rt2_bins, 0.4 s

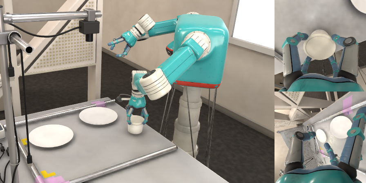R 422 102 342, 67 23 -71, -71 49 -51, 36, tips 0 -25 123, 96 0 109, 0 25 123, -96 0 109. L 264 289 72, 0 -1 -100, 88 -48 0, 79, tips 0 46 123, 48 0 123, 0 -46 123, -44 0 123. Camera 97 1638 792, 12 -91 -39, -99 -16 7

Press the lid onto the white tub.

0 128 128 128 128 128 128 182 128 128 128 128 128 128 128 128 128 128 128 128 129 128 122 128 128 128 126 128 128 128 128 128 128 128 128 128 128 128 128
